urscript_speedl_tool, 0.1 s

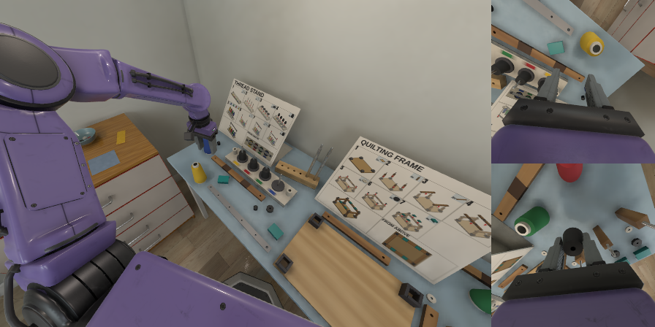R 692 502 -101, 1 100 0, 24 0 -97, 37. L -153 462 471, 0 100 0, -91 0 41, 50. Base. Camera 1443, 0 76 64, 100 0 0

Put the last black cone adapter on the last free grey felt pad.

speedl(in_tool([-0.139, -0.198, -0.022, -0.02, 0.01, 0.05]), a=5) # right
rq_move(181) # right
speedl(in_tool([0.000, 0.000, 0.000, 0.00, 0.00, 0.00]), a=5) # left
rq_move(119) # left
set_base([0.000, 0.000, 0.00])
